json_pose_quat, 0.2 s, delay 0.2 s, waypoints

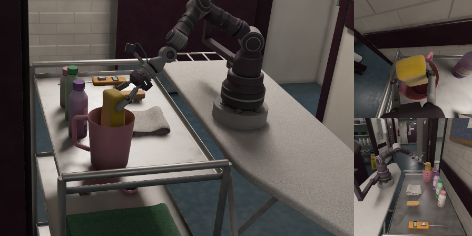R 430 131 1022, 78 24 -58, 29 -96 0, 48. Camera 759 1489 1677, -31 -84 -44, -95 30 9
{"arm": {"position": [0.430, 0.131, 1.022], "rotation": [0.068, -0.878, -0.128, -0.455], "gripper": 0.048}}

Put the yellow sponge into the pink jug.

{"arm": {"position": [0.430, 0.131, 0.974], "rotation": [0.072, -0.881, -0.122, -0.452], "gripper": 0.069}}
